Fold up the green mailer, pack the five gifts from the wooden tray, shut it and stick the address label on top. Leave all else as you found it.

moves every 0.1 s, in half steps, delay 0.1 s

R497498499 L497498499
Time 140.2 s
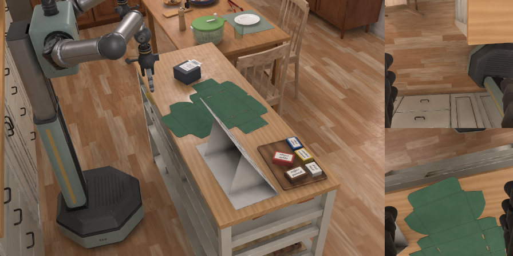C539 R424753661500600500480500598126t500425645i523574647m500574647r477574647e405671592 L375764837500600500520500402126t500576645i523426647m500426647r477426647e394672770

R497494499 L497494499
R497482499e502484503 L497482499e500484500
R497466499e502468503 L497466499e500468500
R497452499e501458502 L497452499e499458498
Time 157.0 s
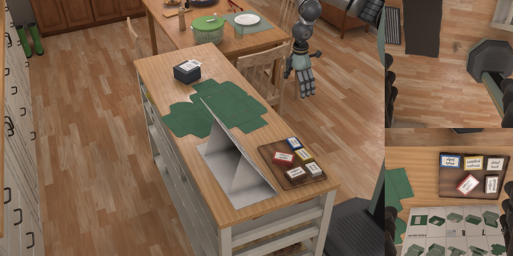C539 R580730598500600500540500408126t500425645i523574647m500574647r477574647e586648669 L666741436500600500460500592126t500576645i523426647m500426647r477426647e633648497

hold
B500497501
B500491500
B500484500
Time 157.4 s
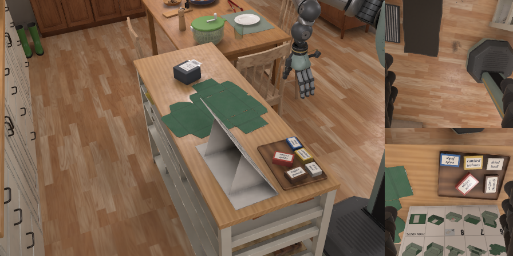C539 R580730597500600500541500409126t500425645i523574647m500574647r477574647e583648669 L668741437500600500459500591126t500576645i523426647m500426647r477426647e634648498

B500477500
B500471501
B500465501
B500459501
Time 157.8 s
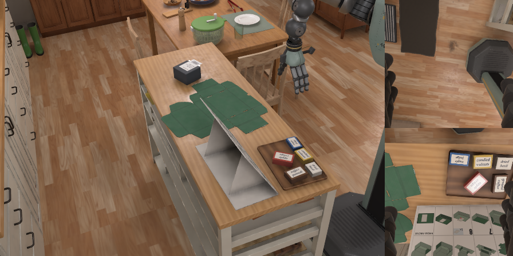C539 R575730607500600500542500409126t500425645i523574647m500574647r477574647e579648678 L663741447500600500458500591126t500576645i523426647m500426647r477426647e630648507

B500454501
B500450501
B500445501
B500441501
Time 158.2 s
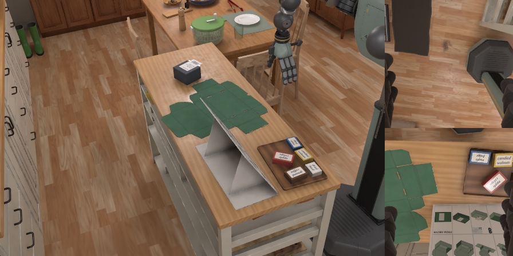C539 R565730629500600500542500409126t500425645i523574647m500574647r477574647e568648701 L654742469500600500458500591126t500576645i523426647m500426647r477426647e620648530

B500437502
B500436502
B500433501
B500432501
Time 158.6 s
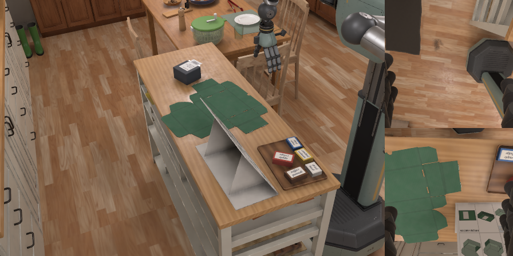C539 R555730651500600500542500409126t500425645i523574647m500574647r477574647e559648720 L644741491500600500458500591126t500576645i523426647m500426647r477426647e612648549

B500431502
B500432502
B500431502
B500433501
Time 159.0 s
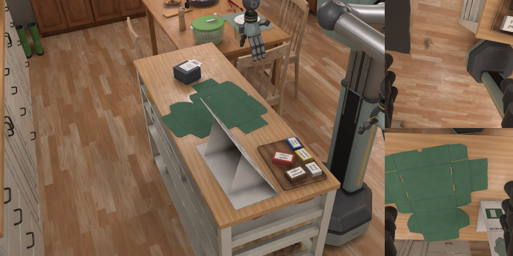C539 R542730678500600500543500410126t500425645i523574647m500574647r477574647e546648747 L632741519500600500457500590126t500576645i523426647m500426647r477426647e599648576

B500434501
B500437502
B500441502
B500445501
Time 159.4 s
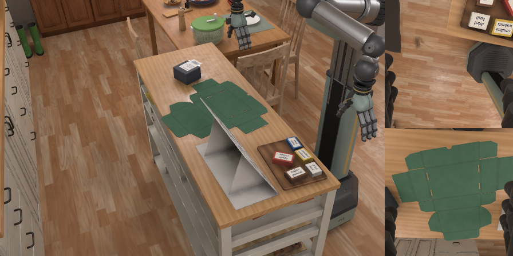C539 R530730704500600500543500410126t500425645i523574647m500574647r477574647e533648772 L620741545500600500457500590126t500576645i523426647m500426647r477426647e588648602

B501449501
B501455501
B500459501
B499465501
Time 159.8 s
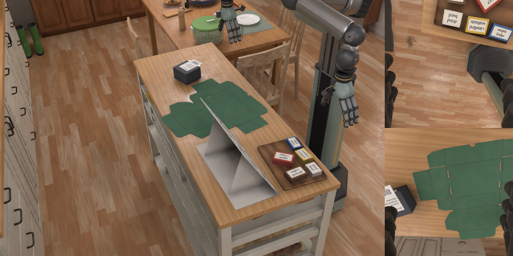C539 R520730723500600500543500410126t500425645i523574647m500574647r477574647e523648792 L611741564500600500457500590126t500576645i523426647m500426647r477426647e578648622

B500472501
B500478500
B500484500
B500491500
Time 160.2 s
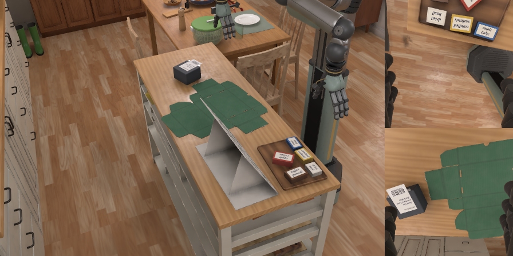C539 R515730733500600500544500410126t500425645i523574647m500574647r477574647e517648804 L607741575500600500456500590126t500576645i523426647m500426647r477426647e572648634

hold
hold
hold
hold
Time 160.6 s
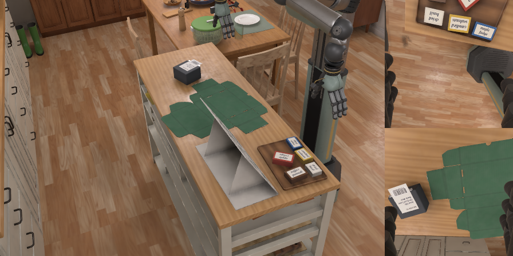C539 R515730734500600500544500410126t500425645i523574647m500574647r477574647e516648806 L606741575500600500456500590126t500576645i523426647m500426647r477426647e571648636

hold
hold
B498502499
B489508494
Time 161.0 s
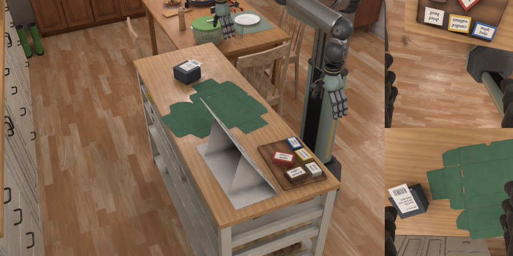C539 R515730734500600500544500410126t500425645i523574647m500574647r477574647e516648806 L606741576500600500456500590126t500576645i523426647m500426647r477426647e571648636

B477517486
B466525479
B459530476
B458530476
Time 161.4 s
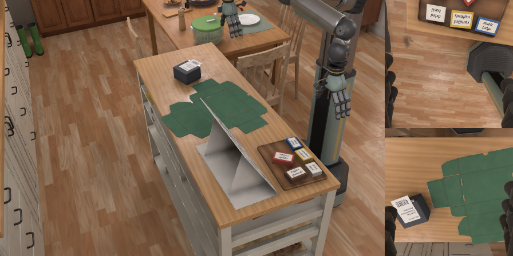C539 R531730738500600500538500408126t500425645i523574647m500574647r477574647e537648810 L614741575501600500462500592126t500576645i523426647m500426647r477426647e583648636

B464526479
B474519485
B487509492
hold
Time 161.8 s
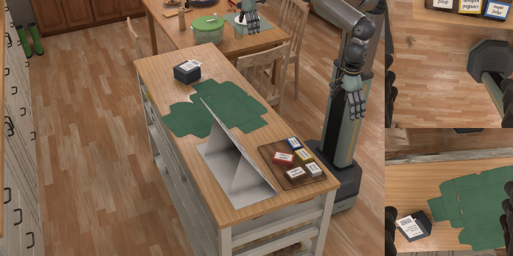C539 R548729739499600500534500406126t500425645i523574647m500574647r477574647e554648811 L623741572500600500466500594126t500576645i523426647m500426647r477426647e592648636

hold
hold
hold
hold
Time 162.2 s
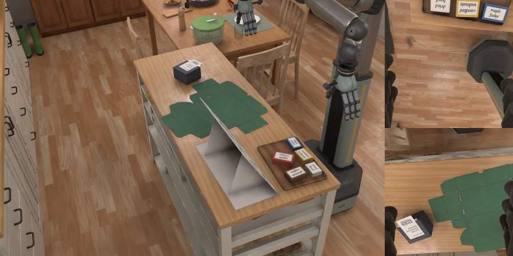C539 R544731740501600500534500406126t500425645i523574647m500574647r477574647e555648811 L619741573501600500466500594126t500576645i523426647m500426647r477426647e592649637

hold
hold
hold
hold
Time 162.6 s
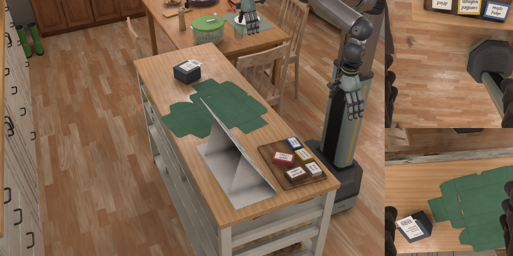C539 R547730740500600500534500406126t500425645i523574647m500574647r477574647e555648811 L621741573500600500466500594126t500576645i523426647m500426647r477426647e592648636

R485514498496506500500e500500500 Lt500499500i500501500m500501500r500501500
R470528493491512501500t500504500i500496500m500496500r500496500e501500497 Lt500496500i500504500m500504500r500504500
R446542484488518503500t500507500i500493500m500493500r500493500e498500497 Lt500492500i500508500m500508500r500508500
R423554477485524502500t500510500i500490500m500490500r500490500e489516490 Lt500490500i500510500m500510500r500510500
